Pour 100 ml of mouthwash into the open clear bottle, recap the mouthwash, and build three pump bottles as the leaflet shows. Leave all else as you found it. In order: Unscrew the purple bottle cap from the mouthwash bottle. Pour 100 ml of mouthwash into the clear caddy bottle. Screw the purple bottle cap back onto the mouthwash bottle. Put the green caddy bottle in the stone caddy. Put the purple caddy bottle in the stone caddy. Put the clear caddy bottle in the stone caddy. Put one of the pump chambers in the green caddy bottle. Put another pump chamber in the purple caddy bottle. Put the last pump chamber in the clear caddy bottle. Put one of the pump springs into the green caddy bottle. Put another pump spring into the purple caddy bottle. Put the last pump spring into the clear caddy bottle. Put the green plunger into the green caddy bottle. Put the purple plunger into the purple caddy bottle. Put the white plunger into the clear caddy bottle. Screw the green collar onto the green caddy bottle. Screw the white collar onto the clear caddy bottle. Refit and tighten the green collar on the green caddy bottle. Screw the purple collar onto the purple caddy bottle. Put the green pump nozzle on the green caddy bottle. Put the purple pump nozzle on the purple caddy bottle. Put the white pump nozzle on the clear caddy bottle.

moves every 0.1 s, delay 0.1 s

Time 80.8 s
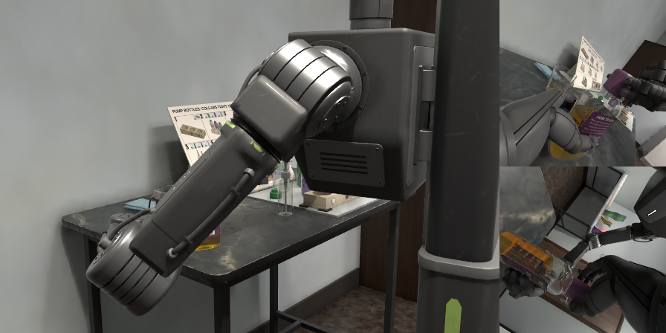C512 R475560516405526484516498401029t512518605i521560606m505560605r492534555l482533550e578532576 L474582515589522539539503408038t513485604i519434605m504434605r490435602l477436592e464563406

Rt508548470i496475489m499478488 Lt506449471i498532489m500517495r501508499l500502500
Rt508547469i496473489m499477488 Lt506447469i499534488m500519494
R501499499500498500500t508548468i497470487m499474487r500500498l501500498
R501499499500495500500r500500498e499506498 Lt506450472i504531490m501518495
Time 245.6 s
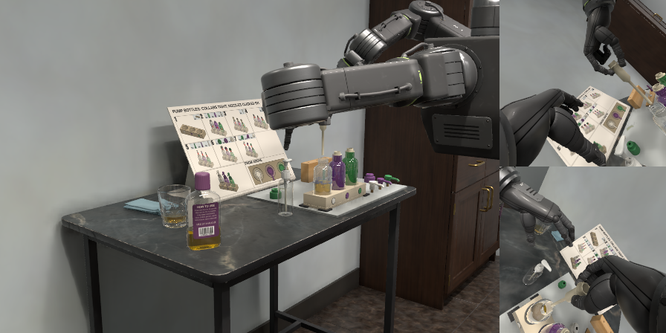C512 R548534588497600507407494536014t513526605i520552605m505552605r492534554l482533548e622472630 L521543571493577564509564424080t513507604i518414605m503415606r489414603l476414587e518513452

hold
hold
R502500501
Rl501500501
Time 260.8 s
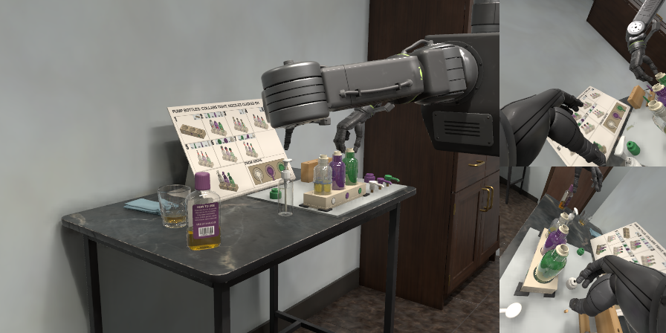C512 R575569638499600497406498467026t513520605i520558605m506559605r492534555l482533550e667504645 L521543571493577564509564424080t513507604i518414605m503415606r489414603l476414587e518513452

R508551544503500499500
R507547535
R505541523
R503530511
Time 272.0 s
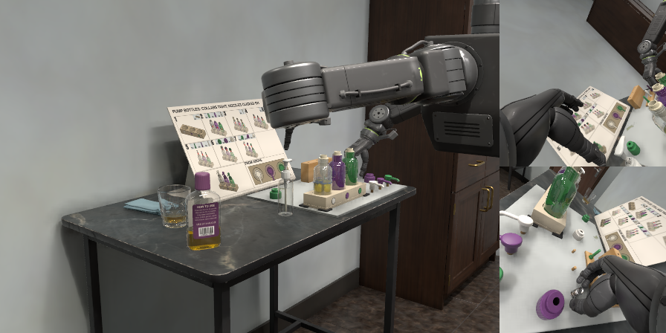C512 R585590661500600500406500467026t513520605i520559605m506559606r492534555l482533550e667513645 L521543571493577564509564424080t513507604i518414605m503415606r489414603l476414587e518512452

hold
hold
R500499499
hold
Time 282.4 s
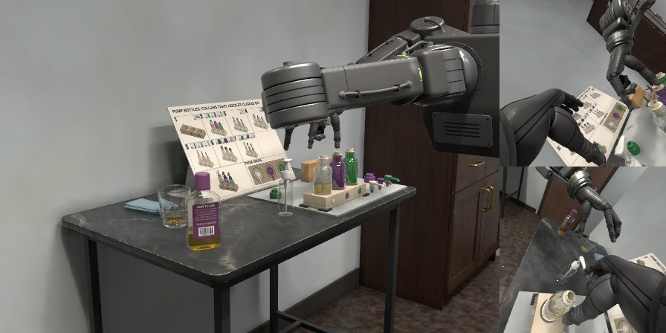C512 R549554589497600493405495468055t513494604i514586605m505537570r491534556l481534549e629483638 L521543571493577564509564424080t513507604i518414605m503415606r489414603l476414587e518513452

Rt500496499m500499494
Rm500500497
hold
hold
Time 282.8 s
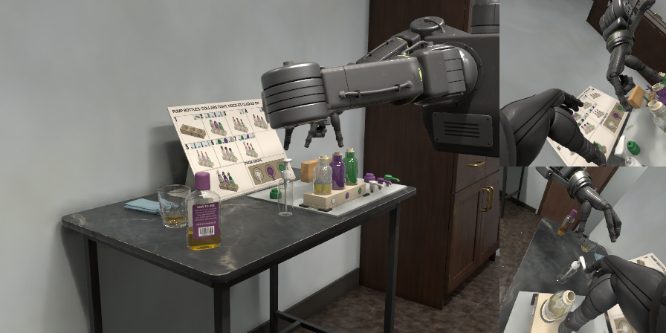C512 R549554589497600493405495468060t513490603i513589604m505537563r491534556l481534549e629483638 L521543571493577564509564424080t513507604i518414605m503415606r489414603l476414587e518513452

hold
R503500513501500500500t500502501i500491502l501499501
R506501528t500508501i500486502
R508504545502500500500t500512501i500483501
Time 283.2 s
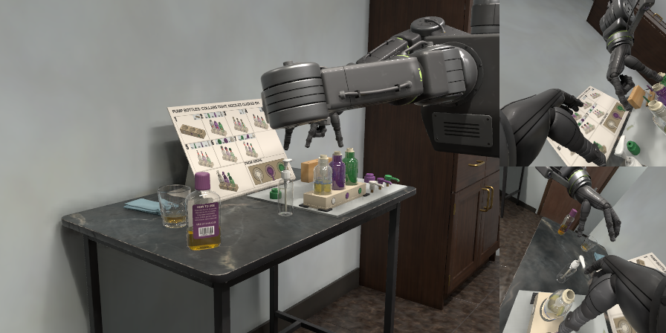C512 R549554592498600493405495468055t513492604i513581605m505537563r491534556l482533550e631483639 L521543571493577564509564424080t513507604i518414605m503415606r489414603l476414587e518513452

R510508555t500511501i500487500
R511515560502500499500i500488500
R511521561502500499500t500504499i500488500
R510526560502500499500t500503498i500488500e520526509
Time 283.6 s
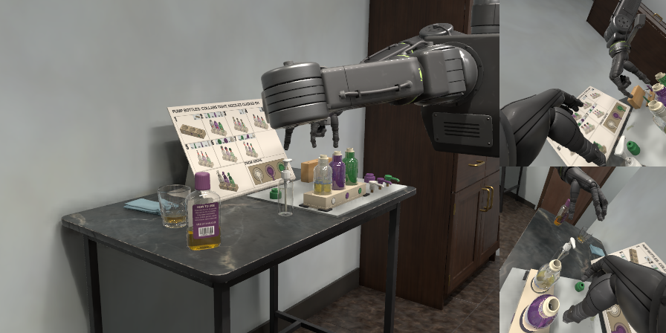C512 R551558611498600495405496468034t513504605i513564605m505537563r491534556l482533550e640489643 L521543571493577564509564424080t513507604i518414605m503415606r489414603l476414587e518513452

R510529558503500499500t500507499i500495500e515526507
R510531557t500510500i500496500e513528506
R510531557503500499500t500511500e511530505
R511532557t499511500i499498500e508529503
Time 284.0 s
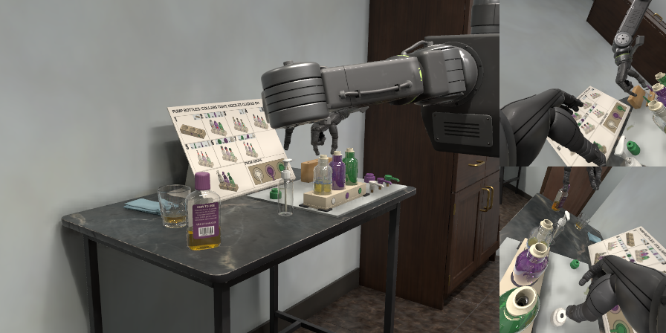C512 R554567629499600497405498467021t513513605i513558605m505537563r491534556l482533550e645498646 L521543571493577564509564424080t513507604i518414605m503415606r489414603l476414587e518512452

R511532557503500499500t500505499i500493498m500500499
R510531553t501521494i503477492m500500498r500500498l500500499
R508529547t500503500i500501500m500500499r500500499l500500501
R506528532502500500500t501513497i501492498l501500500
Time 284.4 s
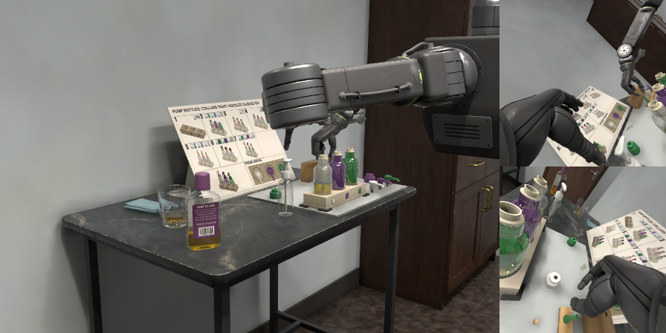C512 R556577647500600499406500467000t513529602i515543602m505537561r491534555l482533549e646507646 L521543571493577564509564424080t513507604i518414605m503415606r489414603l476414587e518513452

R504526518t499493503i498513504m500500501r500500501l500500501
R502519507
Ri499510502
Rt500497500
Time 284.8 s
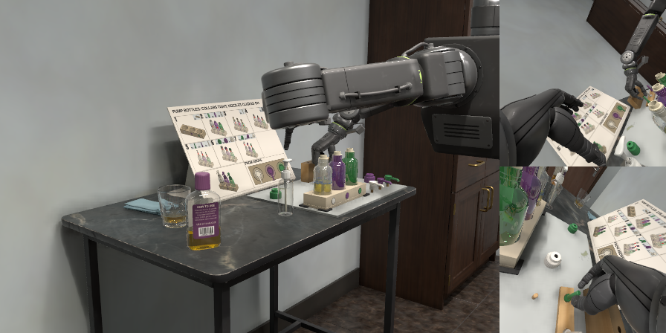C512 R557585652500600500406500467011t512523605i513555605m505537562r491533556l482533550e645512646 L521543571493577564509564424080t513507604i518414605m503415606r489414603l476414587e518513452

hold
hold
hold
hold
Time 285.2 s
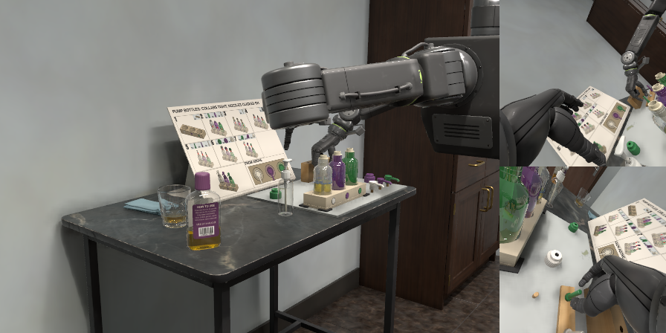C512 R557585652500600500406500467012t512522604i513557605m505537562r491533556l482533550e645513646 L521543571493577564509564424080t513507604i518414605m503415606r489414603l476414587e518513452

hold
R500499499
hold
hold
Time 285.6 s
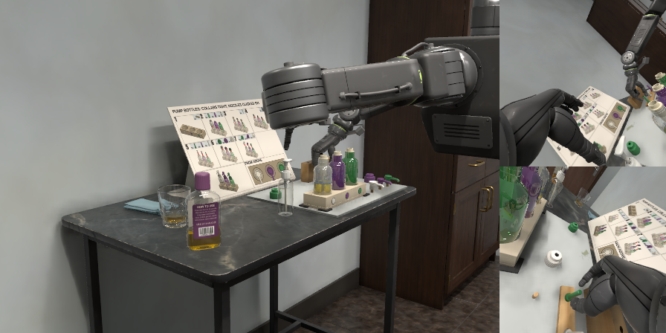C512 R557585652500600500406500467012t512522604i513557605m505537562r491533556l482533550e645512646 L521543571493577564509564424080t513507604i518414605m503415606r489414603l476414587e518513452

hold
Rt500505500i500496500
hold
Ri500495500
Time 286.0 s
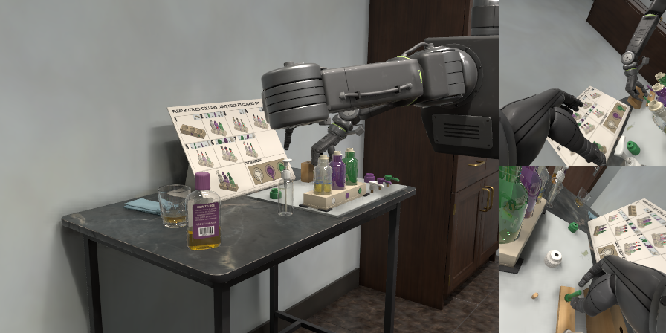C512 R557585652500600500406500467008t512525604i513554605m505537562r491533556l482533550e645512646 L521543571493577564509564424080t513507604i518414605m503415606r489414603l476414587e518513452

Rt500504500i500495500
Rt500504500i500495500
Ri501495500
Rt500504500i501495500
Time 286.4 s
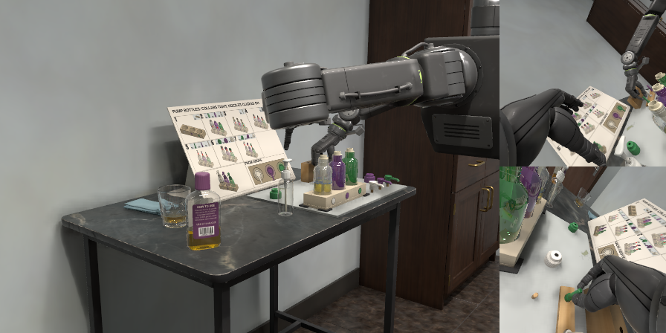C512 R557585652500600500406500467001t513529604i513549606m505537562r491533556l482533550e645512646 L521543571493577564509564424080t513507604i518414605m503415606r489414603l476414587e518513452

Rt500502500i501495500
Rt500503499i500496499m500500499r500500499l501500499
Rt501504498i501496498m500500498r500500498l501500498
Rt501507498i501494498m500500497r500500497
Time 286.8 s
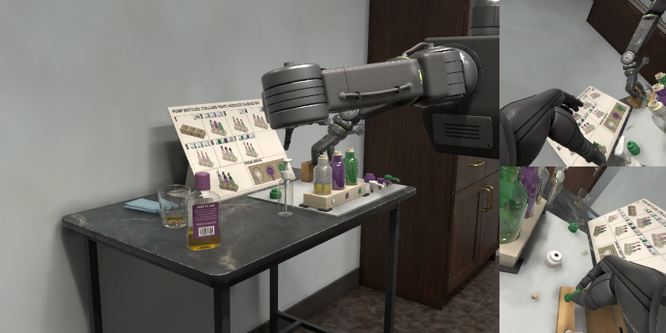C512 R557585652500600500406500467000t512530604i514546606m505537561r492533555l482533549e645512646 L521543571493577564509564424080t513507604i518414605m503415606r489414603l476414587e518513452

Rl500500498
R502492496m500500497r500500498l500500498
R503479492500500499500e503484501
R505465482501500498500
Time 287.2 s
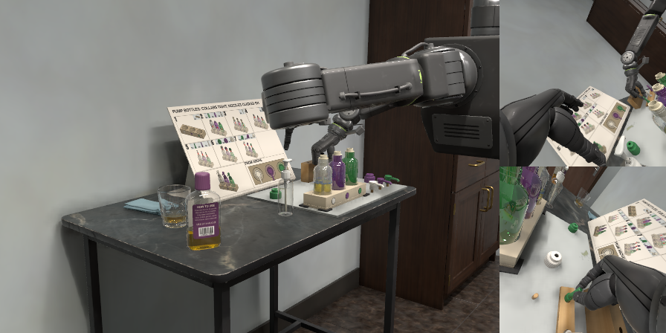C512 R557583651500600500406500467000t513532604i514545606m505537558r492533552l482533547e646511646 L521543571493577564509564424080t513507604i518414605m503415606r489414603l476414587e518513452

R509454471501500496500
R511447462501500495500r500501499l500501499
R513444457501500494500e512458497
R513443455502500494500
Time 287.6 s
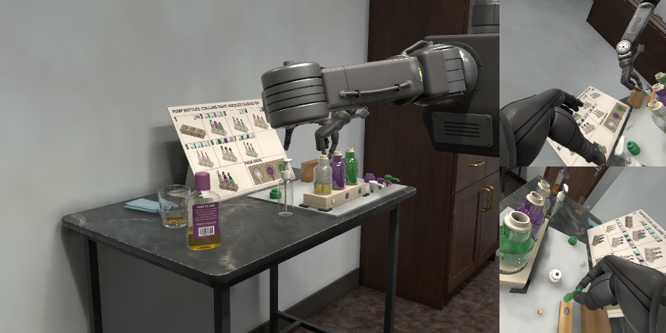C512 R560567641504600502406505467000t513532604i514545606m505537558r492534551l482534546e650499646 L521543571493577564509564424080t513507604i518414605m503415606r489414603l476414587e518513452

R514443454502500494500
R514448452502500493500
R516456448502500493500
R515471451501500493500
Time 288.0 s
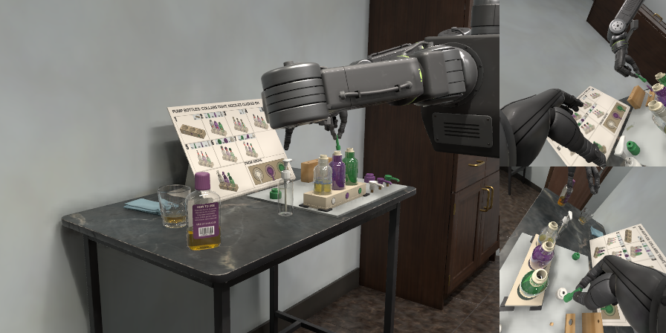C512 R565550626511599505406512468000t513532604i514545606m505537558r492534551l482534546e653487644 L521543571493577564509564424080t513507604i518414605m503415606r489414603l476414587e518513452

R512489459501500494500e493482495
R509501472e493489497
R505504484
hold
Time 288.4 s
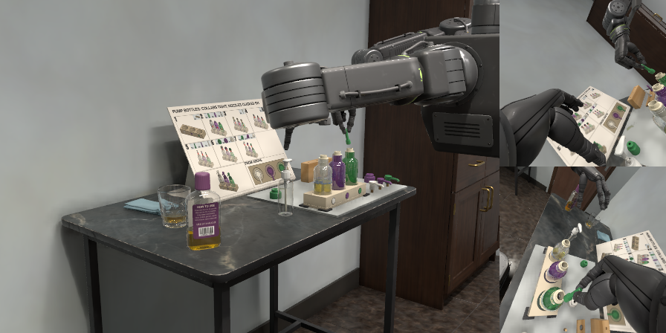C512 R568548615516599506407517468000t513532604i514545606m505537558r492534551l482534546e651482643 L521543571493577564509564424080t513507604i518414605m503415606r489414603l476414587e518513452

hold
hold
hold
R503501500497500502500
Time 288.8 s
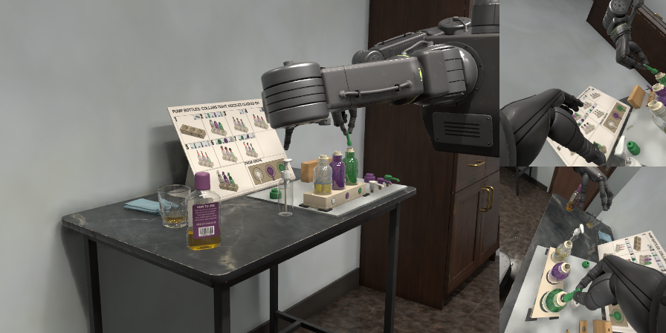C512 R568548615516599506407517468000t513532604i514545606m505537558r492534551l482534546e651482643 L521543571493577564509564424080t513507604i518414605m503415606r489414603l476414587e518513452

R504502501494500505500
R504504501494500505500
R504505501
R502504500t502504499
